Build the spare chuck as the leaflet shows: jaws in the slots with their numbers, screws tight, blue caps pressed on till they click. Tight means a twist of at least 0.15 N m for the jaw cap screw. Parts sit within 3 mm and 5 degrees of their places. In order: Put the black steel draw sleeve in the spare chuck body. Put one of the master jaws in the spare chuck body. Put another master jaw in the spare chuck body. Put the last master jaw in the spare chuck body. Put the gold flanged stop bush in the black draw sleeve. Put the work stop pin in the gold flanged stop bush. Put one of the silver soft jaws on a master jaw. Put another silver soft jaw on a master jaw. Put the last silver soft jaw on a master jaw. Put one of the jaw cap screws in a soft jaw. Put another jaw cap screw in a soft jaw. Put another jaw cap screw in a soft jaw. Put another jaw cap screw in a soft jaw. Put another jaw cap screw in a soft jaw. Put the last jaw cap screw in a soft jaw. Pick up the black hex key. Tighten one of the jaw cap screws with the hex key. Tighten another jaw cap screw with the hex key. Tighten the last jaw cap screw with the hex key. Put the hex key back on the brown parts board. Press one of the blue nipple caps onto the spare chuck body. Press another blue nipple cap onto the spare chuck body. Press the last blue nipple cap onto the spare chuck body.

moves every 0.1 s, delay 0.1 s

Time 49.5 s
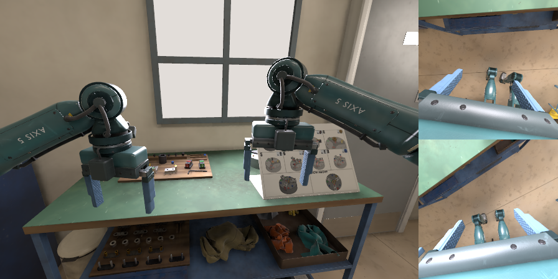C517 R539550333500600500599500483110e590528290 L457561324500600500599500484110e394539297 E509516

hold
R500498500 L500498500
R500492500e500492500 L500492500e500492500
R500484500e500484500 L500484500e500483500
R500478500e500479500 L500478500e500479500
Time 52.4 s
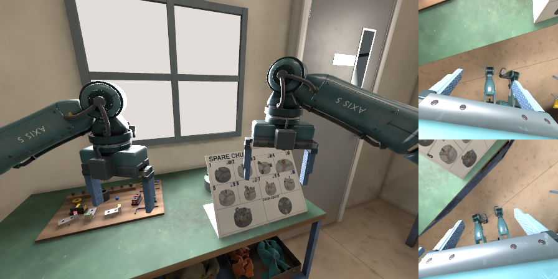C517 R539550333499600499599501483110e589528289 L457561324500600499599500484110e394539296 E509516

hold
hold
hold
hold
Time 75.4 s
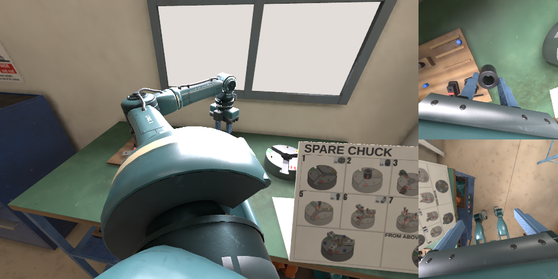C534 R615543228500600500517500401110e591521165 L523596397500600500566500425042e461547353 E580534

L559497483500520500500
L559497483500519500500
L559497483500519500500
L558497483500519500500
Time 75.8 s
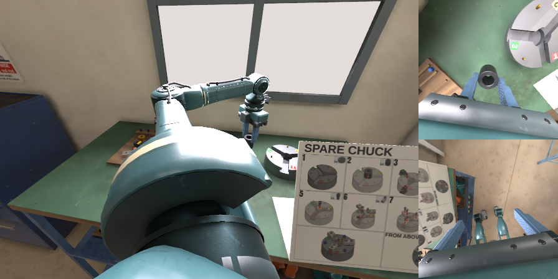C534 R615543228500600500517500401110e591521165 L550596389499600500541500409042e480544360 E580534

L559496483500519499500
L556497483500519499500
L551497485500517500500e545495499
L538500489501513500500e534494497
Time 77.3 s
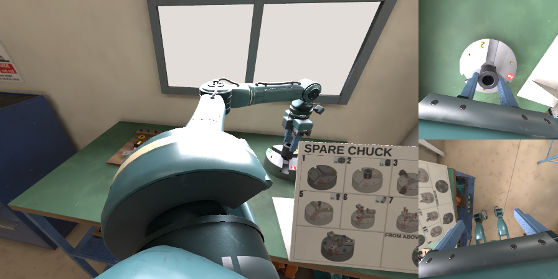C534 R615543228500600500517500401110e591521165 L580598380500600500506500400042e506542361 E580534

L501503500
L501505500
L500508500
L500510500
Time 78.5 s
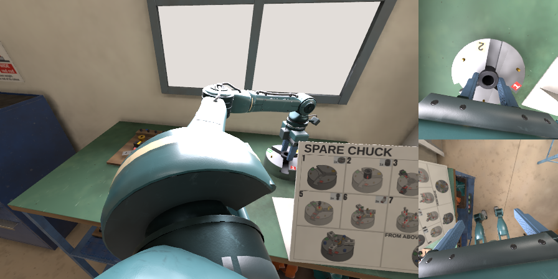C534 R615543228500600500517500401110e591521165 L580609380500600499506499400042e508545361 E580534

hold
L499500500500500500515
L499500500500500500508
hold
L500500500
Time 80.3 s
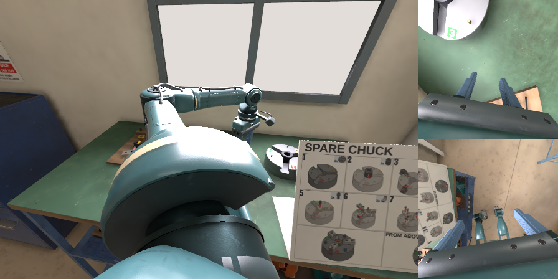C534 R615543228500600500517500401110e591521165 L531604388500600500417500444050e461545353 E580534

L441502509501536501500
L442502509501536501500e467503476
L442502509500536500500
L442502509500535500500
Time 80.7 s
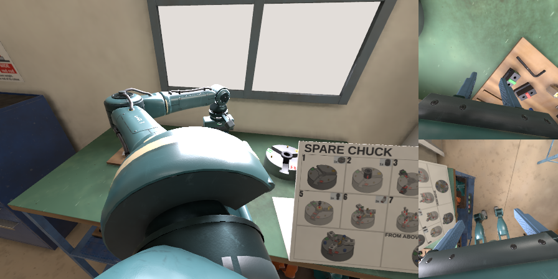C534 R615543228500600500517500401110e591521165 L505605392500600500400500495050e445546343 E580534

L445502509501533500500
L451502508501531500500e483500482
L463503506500523501500
L477504504500514501500e494493494
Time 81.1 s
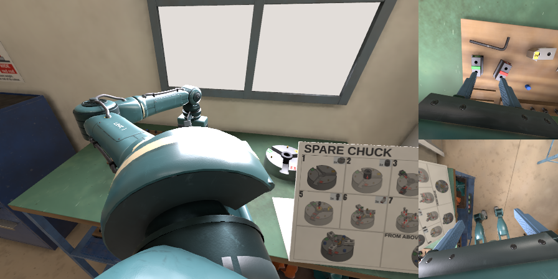C534 R615543228500600500517500401110e591521165 L482605396501600500409501541050e437546334 E580534

Re500499500 L490505502500507500500e499485498
L497504500e501485501
L500503500e502491502
L500501500
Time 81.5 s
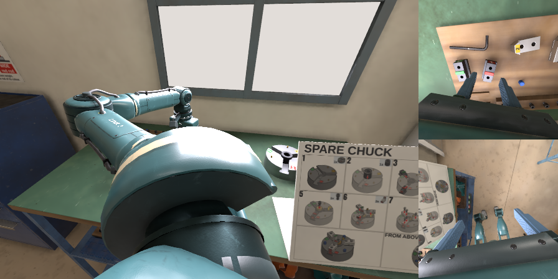C534 R615543228500600500517500401110e591521165 L478608397500600500413501549050e437541334 E580534

hold
hold
hold
L499506500500500501486e499510500
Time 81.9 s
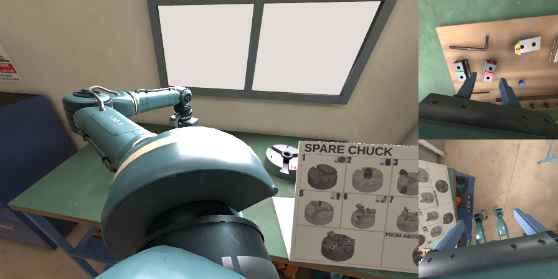C534 R615543228500600500517500401110e591520165 L478607397500600500413500549050e437540334 E580534

L499512499e498519497
L499514499e500513500
L499513500e501504501
L500507500
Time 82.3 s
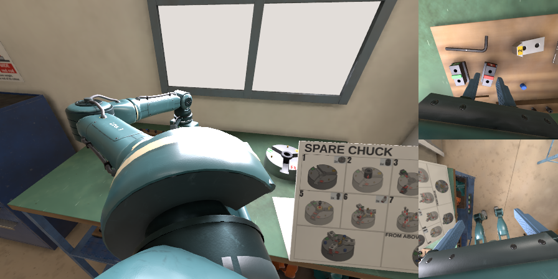C534 R615543228500600500517500401110e591520165 L477612396499600500413500549036e437545334 E580534

hold
hold
L500500500
L500500500500500500477
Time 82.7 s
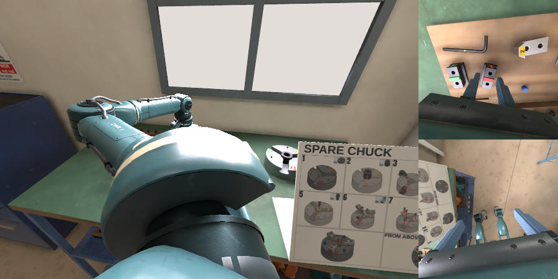C534 R615543228500600500517500401110e591521165 L477614396500600500413500549036e437546334 E580534

hold
hold
hold
L500499500
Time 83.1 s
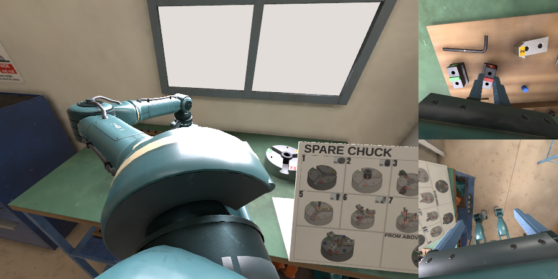C534 R615543228500600500517500401110e591521165 L477614396499600500413500549022e437545334 E580534

L500492500
L502482500
L511469495500499499500
L524461489500498499500e501492501
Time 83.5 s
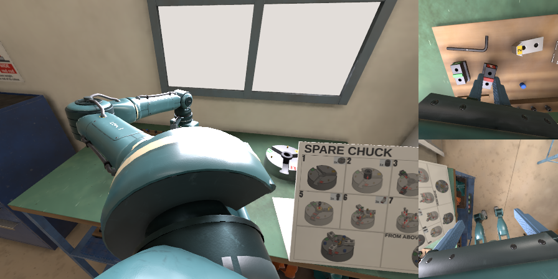C534 R615543228500600500517500401110e591521165 L480606395500600500413500549022e437543334 E580534

Re499499499 L538467482500498500500e505494506
L550478477500497500500e511495512
L555484474500497500500e516496517
L555485474500497500500e518499519
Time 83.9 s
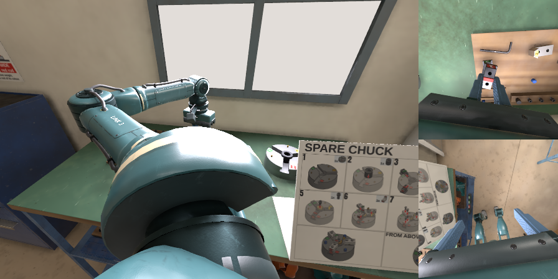C534 R615542228500600500517500401110e590520165 L499594386500600500411500545022e441540338 E580534

L555485474500497500500e523499522
L556485475499497500500e529500525
L556485475e534501526
L555485474500499500500e537501525
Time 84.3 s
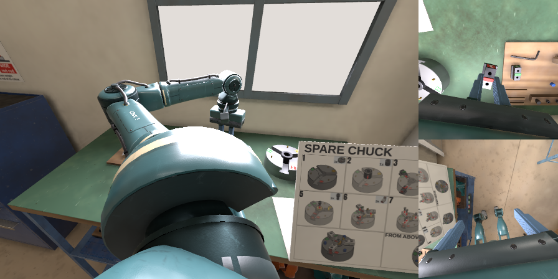C534 R615543228500600500517500401110e590520165 L524589375499600500409500541022e453540349 E580534

L554485474e541503524
L555485474
L555485475
L555486475
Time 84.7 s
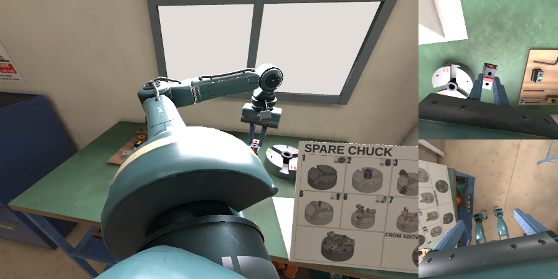C534 R615543228500600500517500401110e590520165 L548583363499600500409499541022e474542359 E580534

L554492475
L549503477
L532527485
L513549494
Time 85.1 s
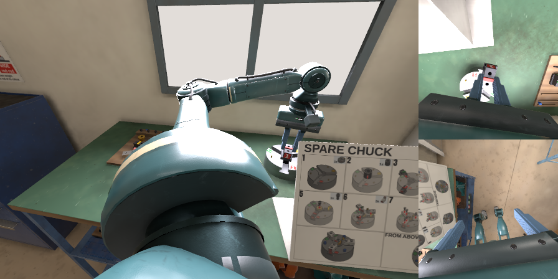C534 R615543228500600500517500401110e590520165 L568586354499600500409499541022e494544362 E580534

L502554499
L499547501
L499532501
L499517501
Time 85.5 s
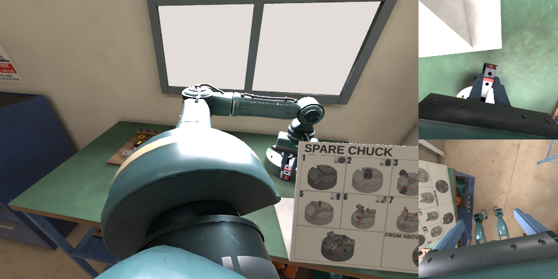C534 R615543228500600500517500401110e590520165 L569606353499600500409499541022e494546362 E580534

L499507501
L499502500
hold
hold
hold
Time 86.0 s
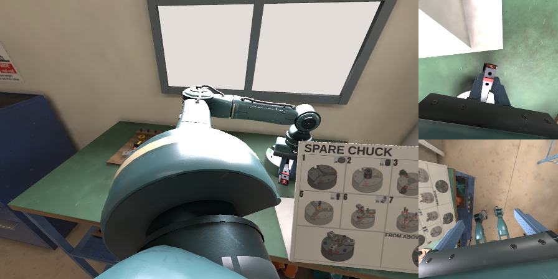C534 R615543228500600500517500401110e591520165 L569608353499600500409499541022e494546362 E580534

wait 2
L501499502500501500500
L502500505499502500500
L502500506499503500500
L502499505500503499500
L502498504501502499500
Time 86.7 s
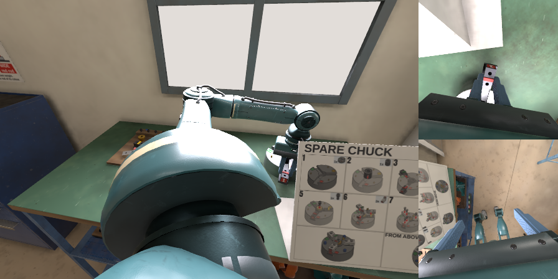C534 R615543228500600500517500401110e590520165 L569609355500600499410500544022e494546362 E580534

L502499504
L501499503500501500500
L499499501
L498499501500499500500
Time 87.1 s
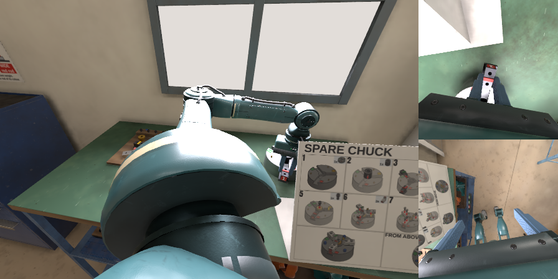C534 R615543228500600500517500401110e590520165 L570608357500600500411500546022e494546362 E580534

L498499501500498500500
L500499501500497501500
L501499502500496501500
L502499503
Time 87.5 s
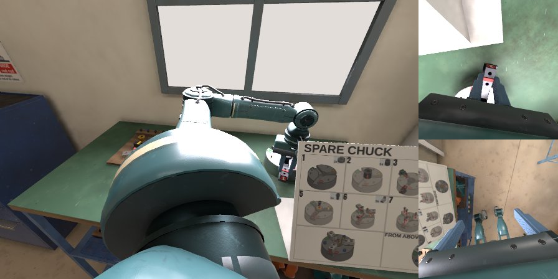C534 R615543228500600500517500401110e590520165 L570608357500600499410500543022e495547362 E580534

L502499503500498500500
hold
hold
hold
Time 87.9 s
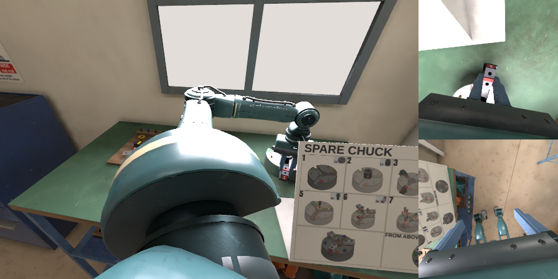C534 R615543228500600500517500401110e590520165 L571608358500600499409500541022e495547362 E580534

L502499505
L505499510
L507499515
L508499518
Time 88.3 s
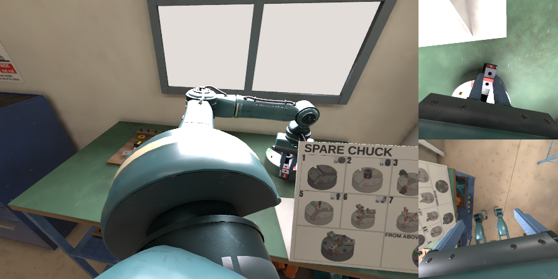C534 R615543228500600500517500401110e591520165 L572608362500600499409500541022e497547362 E580534

L507499516
L505499512
L503499508
L502499506e503496501
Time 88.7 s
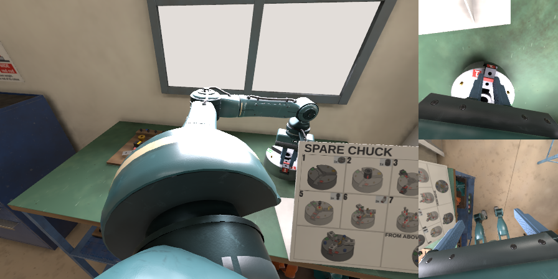C534 R615543228500600500517500401110e590520165 L575608367500600499409500541022e500548362 E580534

L501499503501500500500
hold
L500499500
hold
L500500500500500500514
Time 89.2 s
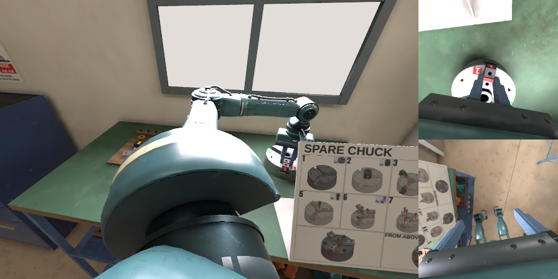C534 R615543228500600500517500401110e591520165 L575609368500600500409500541022e500547362 E580534

hold
hold
hold
L500499500
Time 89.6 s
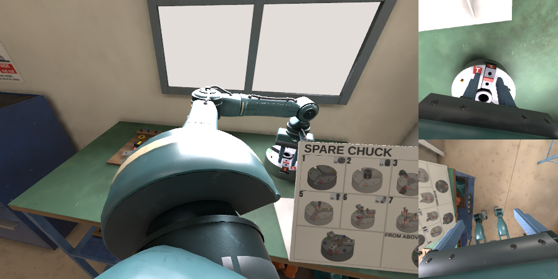C534 R615543228500600500517500401110e591520165 L575609368500600500409500541036e500547362 E580534

L499492500
L495484501
L478483506500498500500
L459488511500496500500
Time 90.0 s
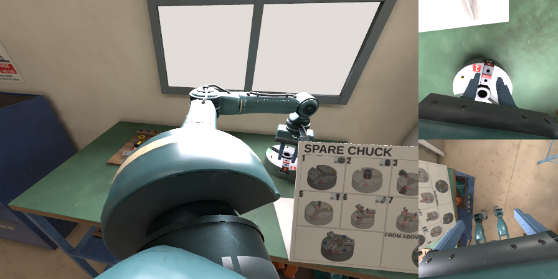C534 R615543228500600500517500401110e590520165 L571603369500600500408500540036e496546362 E580534

L446495515500495500500
L441501516499495500500
L440504516499494500500
L440504516500494500500e450490483
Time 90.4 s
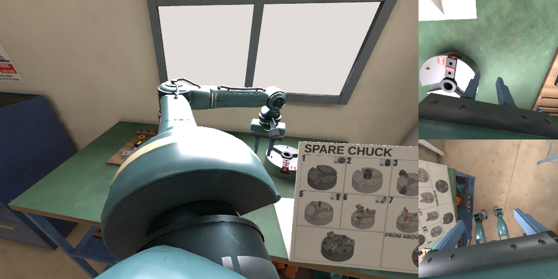C534 R615543228500600500517500401110e591520165 L546603376500600500405500532036e473540358 E580534

L440503517500494500500
L439504517500494500500
L439504516500495501500
L440504516500495501500
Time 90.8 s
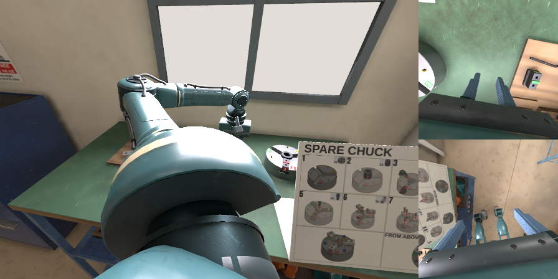C534 R615543228500600500517500401110e591520165 L520604384500600500403500524036e454536349 E580534

L442504517500494500500e471496477
L446503515500495500500e475501479
L460504511500496500500e484499485
L476506507e492499492
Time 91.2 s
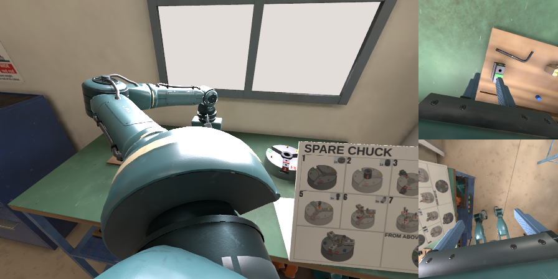C534 R615543228500600500517500401110e591520165 L497606390501600500401501516036e443534340 E580534

L489506503500499501500
L497504501
hold
hold
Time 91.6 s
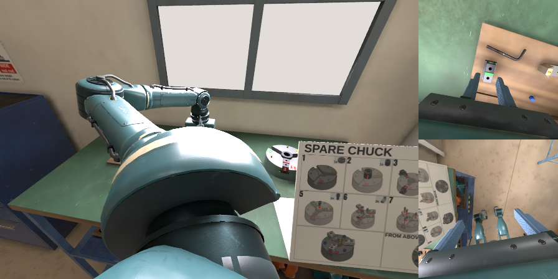C534 R615543228500600500517500401110e591520165 L494607391500600500401500515036e442535339 E580534

L500500500
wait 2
L500506500
L499512500500499500500
L499515500
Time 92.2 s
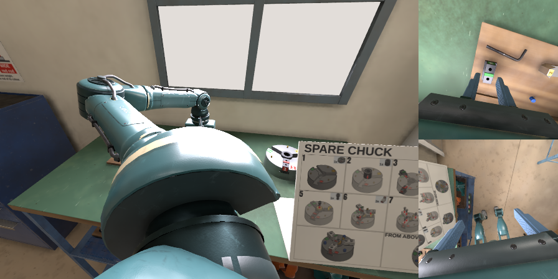C534 R615543228500600500517500401110e591520165 L494610391500600500401500515036e443535339 E580534

L500514500
L500508500
hold
hold
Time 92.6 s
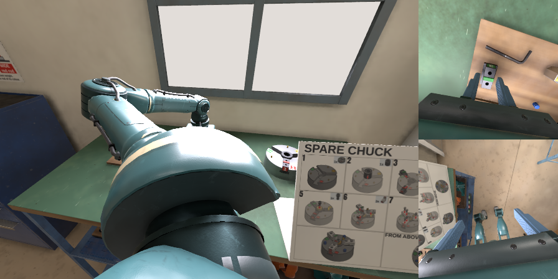C534 R615543228500600500517500401110e591520165 L494614391500600500401500514036e443536340 E580534

L500500500500500500477
hold
hold
hold
hold
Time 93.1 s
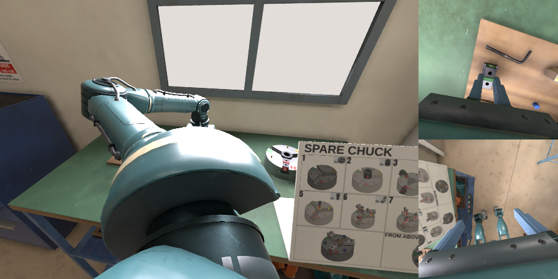C534 R615543228500600500517500401110e591520165 L494614391500600500401500514022e443536340 E580534

hold
L500498500
L500491500
L501482500500498500500
L505473500500486500500
L508468501500472500500
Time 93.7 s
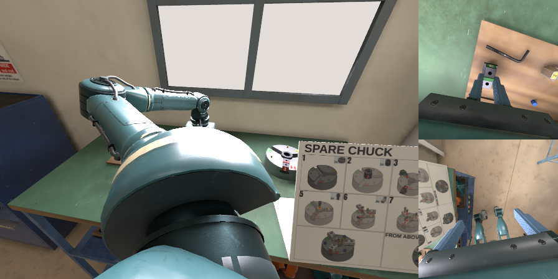C534 R615543228500600500517500401110e591520165 L494609391500600500401500510022e443534339 E580534

L512479502500461500500e505496504
L514493503499454500500e508501508
L516500503499451500500
L516500503500450500500
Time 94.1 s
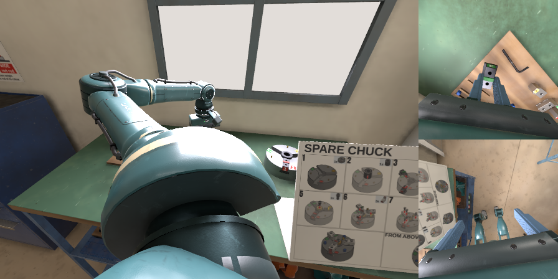C534 R615543228500600500517500401110e591520165 L500602392500600500413500451022e446533342 E580534

L515500502500450500500
L515500503500450499500
L516500503500450499500e510502508
L515500503499450500500
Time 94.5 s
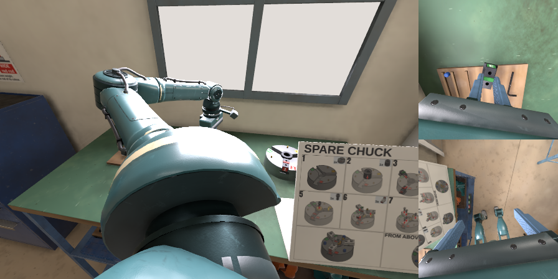C534 R615543228500600500517500401110e591520165 L507603393500600500471500404022e451532346 E580534

L515500503499450500500
L515500502500450500500
L515500502500450500500
L516500503500450499500e510503507
